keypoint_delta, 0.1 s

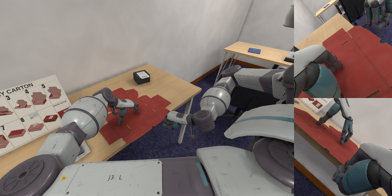R 128 678 572, -26 92 29, -75 -38 54, 0, tips 47 78 127, 30 53 79, 7 50 80. L -121 641 611, 1 100 4, -74 4 -67, 119, tips 21 15 151, 30 -130 154, 7 -129 154. Base. Camera 1480, 0 62 78, 100 1 0

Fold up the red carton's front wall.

R492520499496494513500492516t499502498i500499500m500500500 L498523502503499498497503491t500495502m497496502 B500500500
